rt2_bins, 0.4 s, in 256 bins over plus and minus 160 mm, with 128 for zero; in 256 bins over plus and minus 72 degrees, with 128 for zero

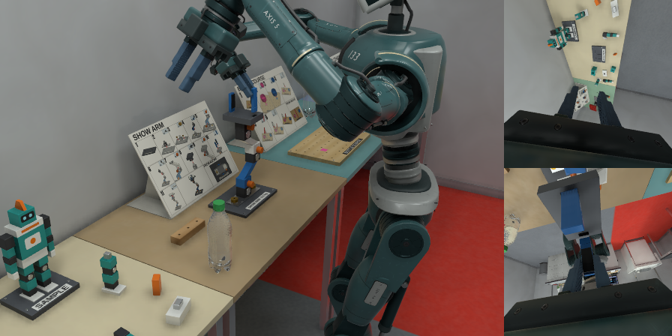R 429 -219 391, -62 21 -76, -33 -94 1, 21. L 435 444 607, 52 25 -82, -74 61 -28, 36. Base. Camera 131 1344 861, 17 -89 -42, -98 -19 0

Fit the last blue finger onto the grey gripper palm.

0 128 128 124 128 128 127 252 128 128 128 128 128 128 172 128 128 128
